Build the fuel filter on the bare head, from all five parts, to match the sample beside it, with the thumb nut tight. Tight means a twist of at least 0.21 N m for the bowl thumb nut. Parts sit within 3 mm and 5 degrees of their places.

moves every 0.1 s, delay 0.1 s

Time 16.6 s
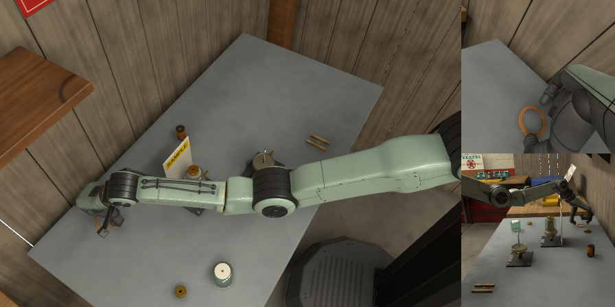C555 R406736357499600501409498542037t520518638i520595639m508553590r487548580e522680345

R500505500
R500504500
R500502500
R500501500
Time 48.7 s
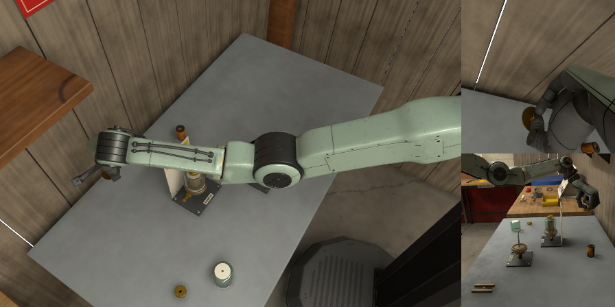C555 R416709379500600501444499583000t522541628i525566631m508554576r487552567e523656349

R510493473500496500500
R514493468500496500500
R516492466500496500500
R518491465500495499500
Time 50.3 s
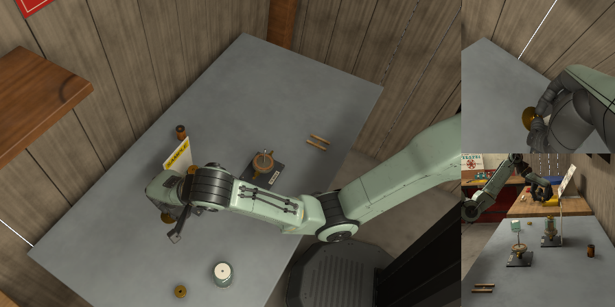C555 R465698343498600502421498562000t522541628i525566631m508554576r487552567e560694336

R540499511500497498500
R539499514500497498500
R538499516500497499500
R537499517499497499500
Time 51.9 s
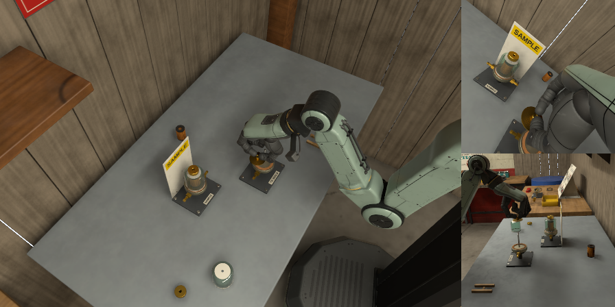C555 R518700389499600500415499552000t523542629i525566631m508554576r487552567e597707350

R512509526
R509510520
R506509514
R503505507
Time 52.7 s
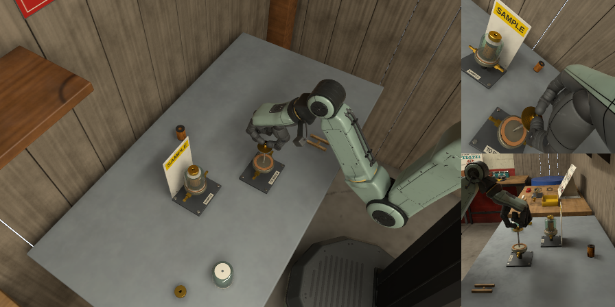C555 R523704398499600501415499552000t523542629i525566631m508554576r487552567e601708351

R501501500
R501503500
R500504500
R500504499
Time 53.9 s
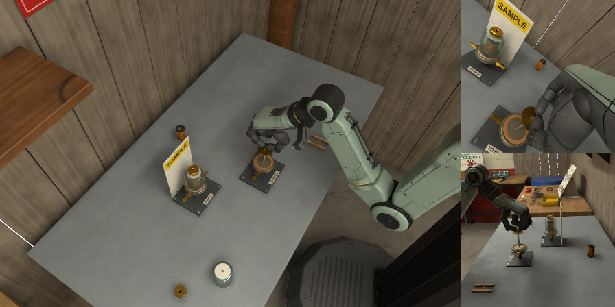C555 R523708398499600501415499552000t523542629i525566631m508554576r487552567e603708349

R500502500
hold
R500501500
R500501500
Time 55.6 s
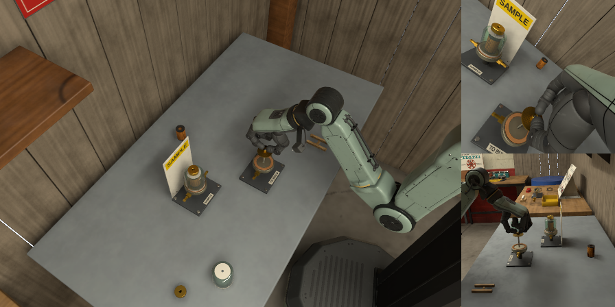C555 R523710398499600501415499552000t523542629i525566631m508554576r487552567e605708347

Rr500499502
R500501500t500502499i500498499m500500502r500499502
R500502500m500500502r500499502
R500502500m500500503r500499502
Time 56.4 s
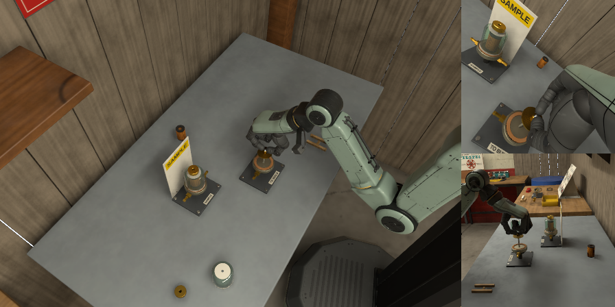C555 R523712398499600501415499552000t523542628i525566631m508553581r487550572e606708347

R500505500r500500501
R500506500m500500501
R500506500
R500506500
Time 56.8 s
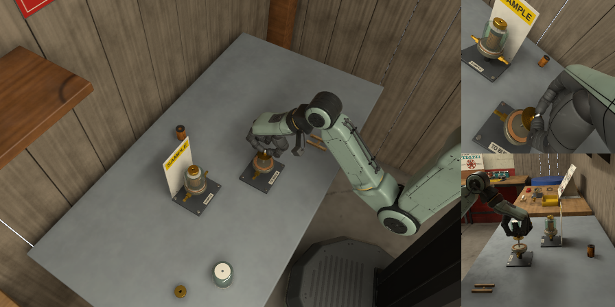C555 R523714398499600501415499552000t523542628i525566631m508552582r487550572e608708346

R500505500
R500505500
R500505500
R500506500
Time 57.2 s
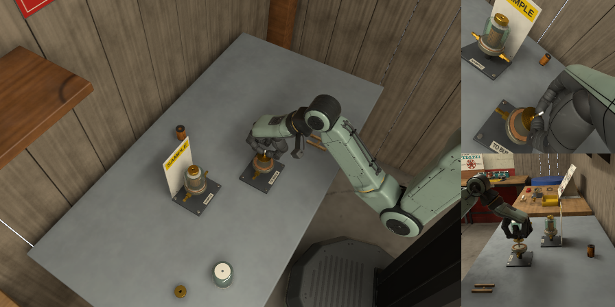C555 R523717398499600501415499552000t523542628i525566631m508552582r487550572e609709345

R500506500
R500505500
R500505500
R500506500
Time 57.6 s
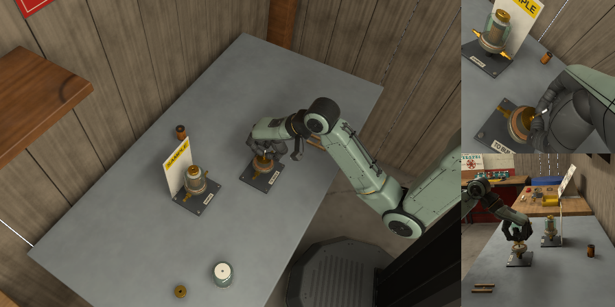C555 R523719398499600501415499552000t523542628i525566631m508552582r487550572e610709344

R500506501
R500505501
R500505500
R500505500
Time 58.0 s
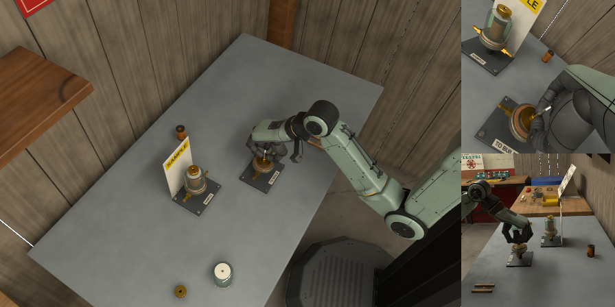C555 R523722398499600501415499552000t523542628i525566631m508552582r487550572e611709343

R500504500
R500504500
R500503500
R500502500
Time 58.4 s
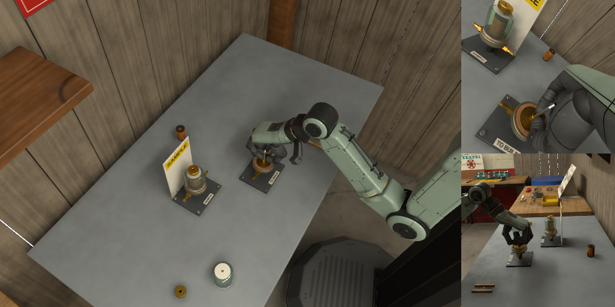C555 R523723398499600501415499552000t523542628i525566631m508552582r487550572e612709342

R500502500
R500502500
R500502500
hold
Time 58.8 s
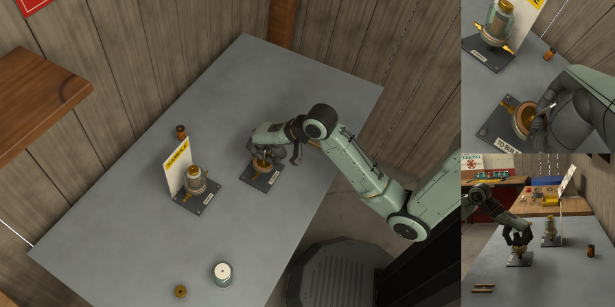C555 R523724398499600501415499552000t523541629i525566631m508552582r487550572e613709342

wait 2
Rt500501500i500499500
Rt500501500i500500501
Rt500499500i500501500
hold
Rt500498500i500502500
Rt500498500
Rt500495500i499506500
Rt500493501i499509500m500500504r500499503
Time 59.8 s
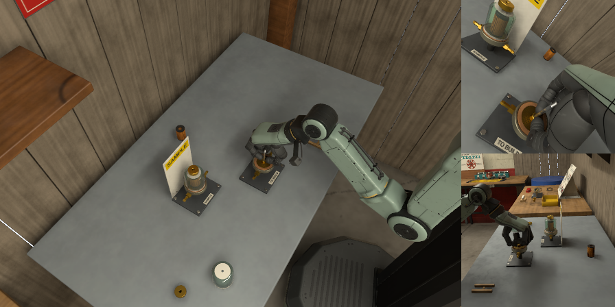C555 R523724398499600501415499552002t522539628i525568631m508553582r487550572e613709342

Rt500496500i499508500m500500505r500499505
Rt500499500m500500505r500499505
Rt500501500m500500504r500499504
R500499500
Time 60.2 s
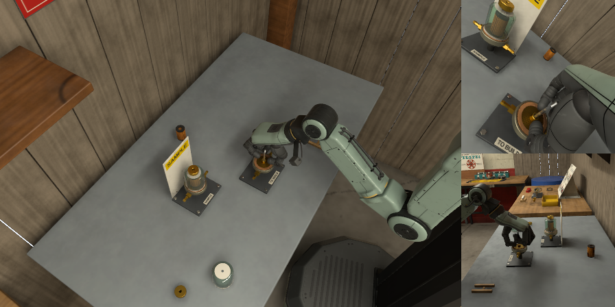C555 R523724398499600501415499552011t522535629i524577631m508552587r487549578e613709342

hold
hold
hold
R500498499
R500495499
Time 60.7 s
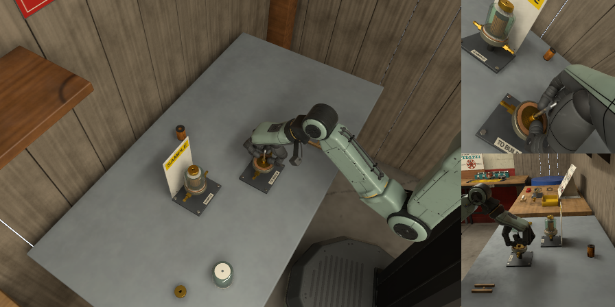C555 R523724398499600501415499552010t522535629i524577631m508552589r487548579e613709342

R501490499
R501486499
R501480500
R501474500
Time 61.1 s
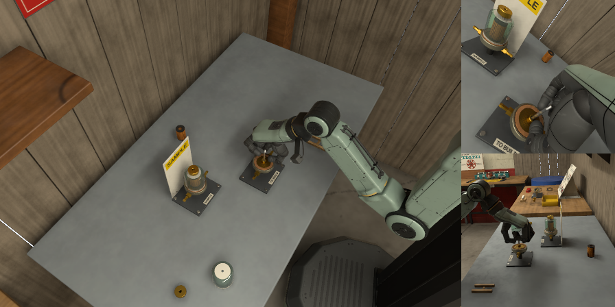C555 R524719398499600501415499552010t522535629i524577631m508552589r487548579e610709344

R500470500
R499468500
R500471500500500499500
R500477500
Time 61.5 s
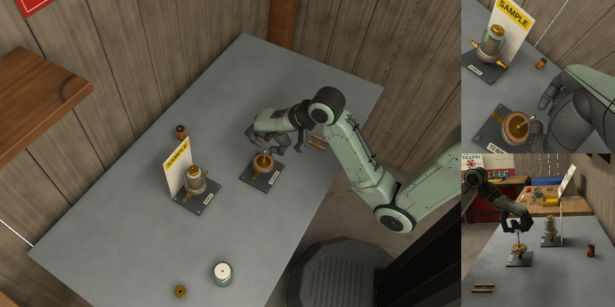C555 R524706398499600501415498552010t522535629i524577631m508552589r487548579e602708350

R499487500
R499495500
hold
hold
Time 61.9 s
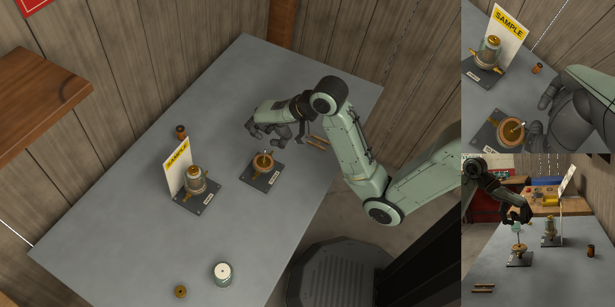C555 R523701398500600501415499552010t522535629i524577631m508552589r487548579e599707352

hold
Rt500497505i499505507m499500505
Rt500485515i500520517m499502524
Rt501466519i501537518m498526549
Rt500463513i504539509m500564551
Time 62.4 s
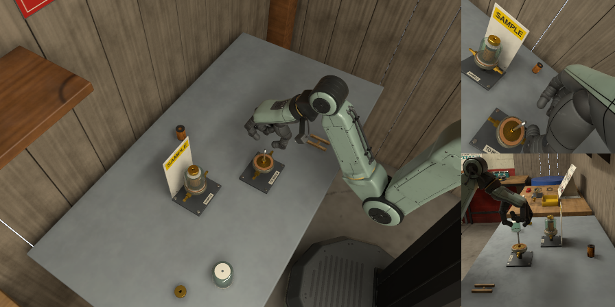C555 R524701398500600501415499552041t523518645i523600649m507556618r487548579e599707352

Rt497470504i506521502m501561532
Rt497484498i506507499m502543509
Ri504503499m501519500
hold
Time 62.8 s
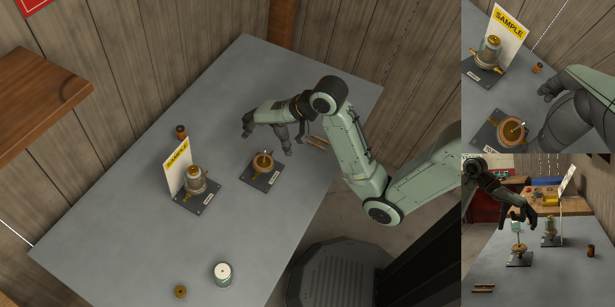C555 R524701398500600501415499552114t520488648i530620651m508622650r487548579e599707352

R500500501500499500500t499502501i501502499m500497500
R497500505500497500500t500506501i501498499m500491500
R492500510500495500500t500509501i501495499m500488500
R487500516500493500500t500511501i500492499m500489500
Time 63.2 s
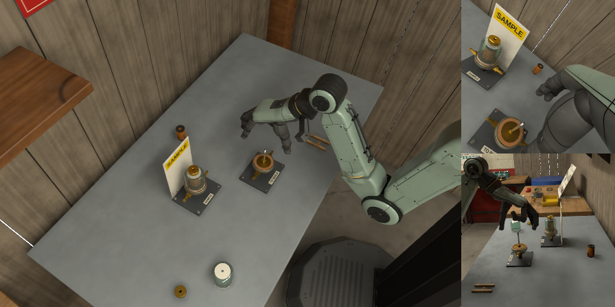C555 R522701400500600501413499549103t520494649i531617651m508616650r487548579e597707354

R483500520500490500500t500510500i500491499m500490500
R479500523500488500500t500511500i500490500m500490500
R476500525500488500500t500511500i500490500m500489500
R474500526500488501500t500511500i500490500m500489500
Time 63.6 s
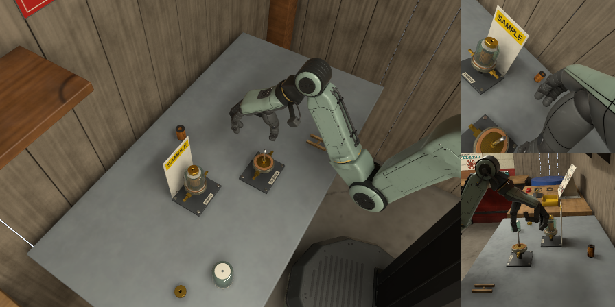C555 R513701410500600501406500533076t520508649i531604650m508602650r487548579e589704364

R473500524500489501500t500510500i500490500m500489500
R471501522501490501500t500510500i500489500m500495500
R469501518501491501500t500508500i500495500m500495500
R467502514500493500500t500502500i500495500
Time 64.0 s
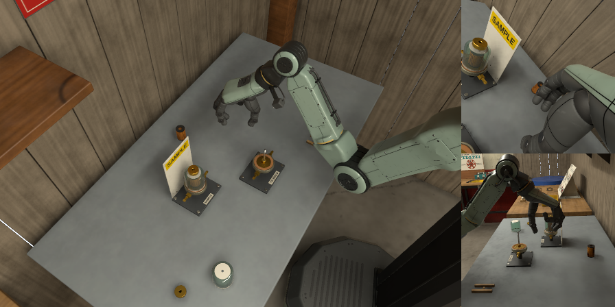C555 R500701420500600501402500517053t520520649i531592650m508592650r487548579e579698374

R466503511500494501500t500503500
R465504510501495501500
R465505509501496501500t500501500
R466506508501496501500t500501500
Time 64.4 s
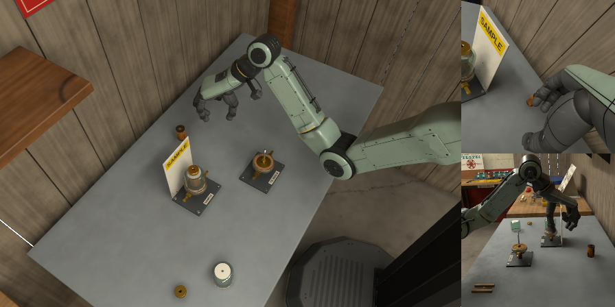C555 R485703425500600500400500509048t520522649i531590650m508590650r487548579e570692380

R466508508501496501500
R467510509500497501500
R467512509500498501500
R468515508501498501500
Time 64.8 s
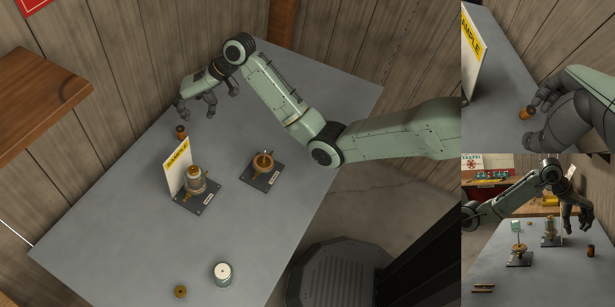C555 R470707429500600500400500503048t520523649i531589650m508590650r487548579e561685384

R469517507
R475519506
R482521503
R489519501
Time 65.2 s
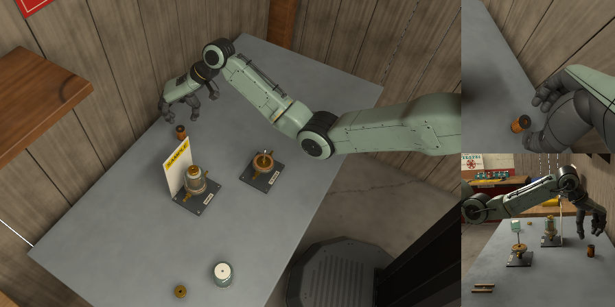C555 R459716432501600500400501502048t520523649i531589650m508590650r487548579e555679386

R493514501
R496508500
hold
hold
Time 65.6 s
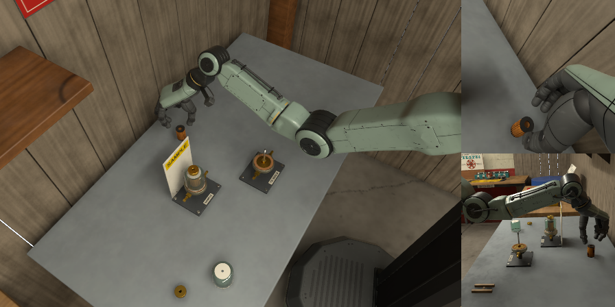C555 R457720433500600501400500503048t520523649i531589650m508590650r487548579e555679386

hold
R501503500t500503500i500497500m501497500
R501506500t500504500i500498500m500498500
R501510500t500501500i500499500m500499500
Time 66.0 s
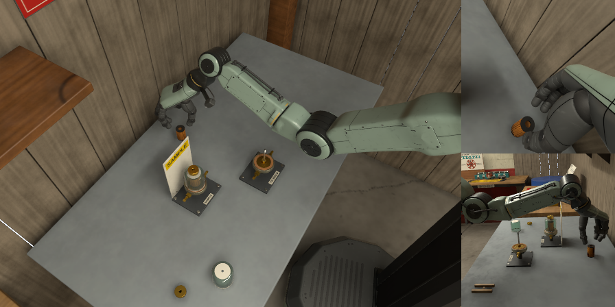C555 R457721433500600501400500503044t520525649i531587650m508588650r487548579e555680385

R501512500t500502500i500499500m500499500
R501513500t500500499
R501513500
R501510500
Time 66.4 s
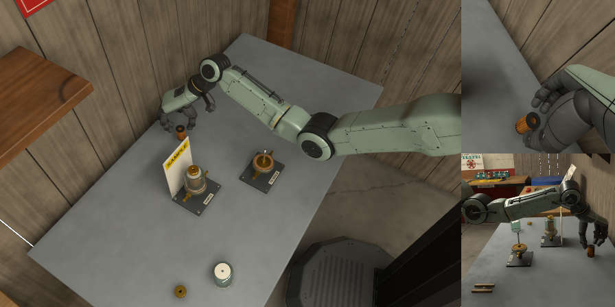C555 R458727433500600501400500503042t520526648i531587650m508587650r487548579e556680385

R500508500
R500505500t500500501
R500503500
hold
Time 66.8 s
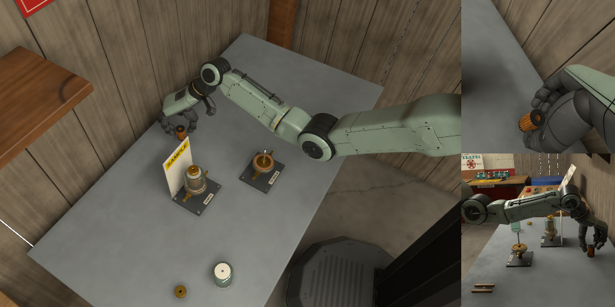C555 R458729433500600501400500503042t520525649i531587650m508587650r487548579e556681385

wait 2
Rt500504500i500497500m500497500
Rt500506500i500495500m500495500
Rt500506500i500495500m500495500
Rt500505500i500495500m500495500
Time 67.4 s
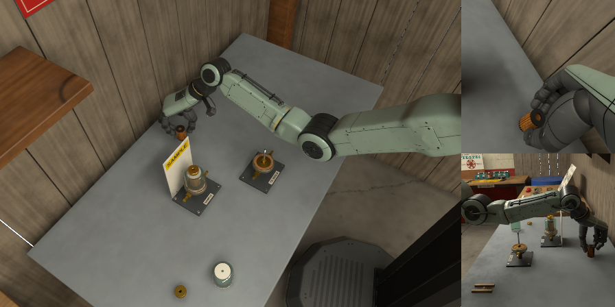C555 R458729433500600501400500503032t520531649i531582650m508582650r487548579e556681385

Rt500505500i500495500m500495500
Rt500505500i500495500m500495500
Rt499505500i500495500m500495500
Rt500500499i500500499m500495500
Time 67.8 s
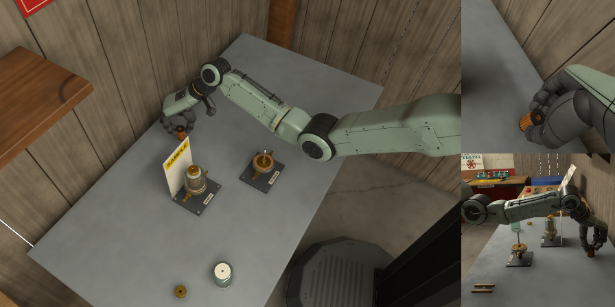C555 R458729433500600501400499503024t520534649i531577650m508577650r487548579e556681385

Rt500505498i500498499m500499499
Rt501509497i499497499m500498498r500501498
Rt501510498r500500496
Rt501508499
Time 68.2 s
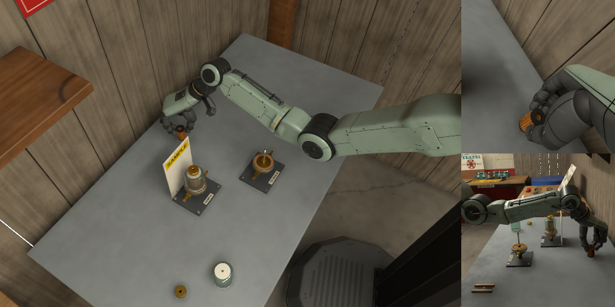C555 R458729433500600501400500503022t519536648i531578650m508577650r487549577e556681385

Ri499496499m500497499r500500497
Rr500500497
Ri500495499m500496499r500500497
Rr500501497
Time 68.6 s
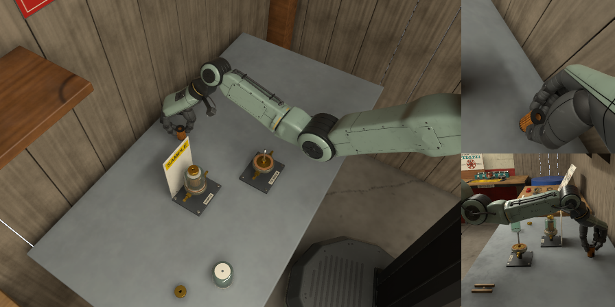C555 R458729433500600501400500503022t519536649i531578650m508577650r487548573e556681385

Rt501508498r500501497
R500498500r500501497
R500492500r500501497e500492500
R500484500t501509498e500483500
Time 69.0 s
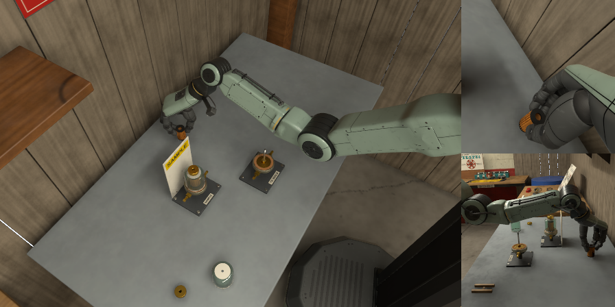C555 R458728433500600501400500503022t519536649i531577650m508577650r487550569e556680385

R500477500i499495499r500501498e500479500
R501475499t502509498r500502499e500480500
R500477500e500480500
R500480500e500480500
